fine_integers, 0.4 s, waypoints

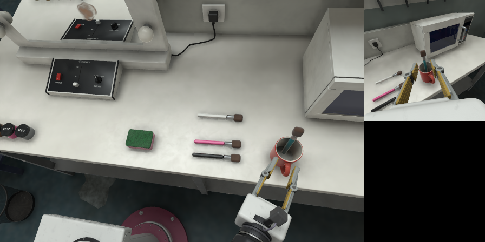R 360 -556 196, 85 -38 -35, -38 -92 8, 40. Camera 218 -407 835, 36 18 -92, 15 -98 -14
36034,-55579,19623,23397,-4010,15923,4029

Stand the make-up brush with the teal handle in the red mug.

done
